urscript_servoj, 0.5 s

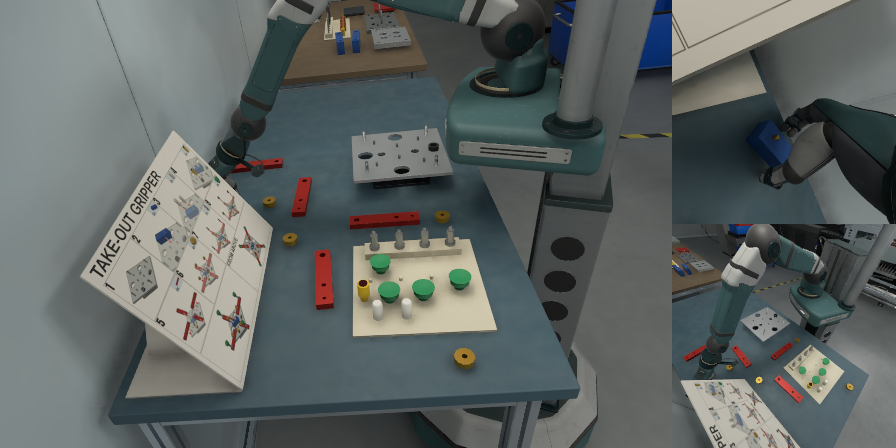R joints -19 60 88 -8 -26, 678 214 26, 18 -22 -96, 77 64 0, 68, tips 15 5 124, 21 88 125, 4 89 125. Torso joints 708. Base. Camera -3 969 642, 36 -72 -59, -92 -37 -11
servoj([-0.3350, 1.0426, 1.5371, -0.1359, -0.4596])
rq_move(74)
set_thumb([0.015, 0.005, 0.124])
set_index([0.021, 0.088, 0.125])
set_middle([0.004, 0.089, 0.125])
set_torso([0.708])
set_base([0.000, 0.000, 0.0000])

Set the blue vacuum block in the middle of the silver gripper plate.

rq_move(124)
set_thumb([0.015, 0.014, 0.124])
set_index([0.021, 0.077, 0.125])
set_middle([0.004, 0.079, 0.125])
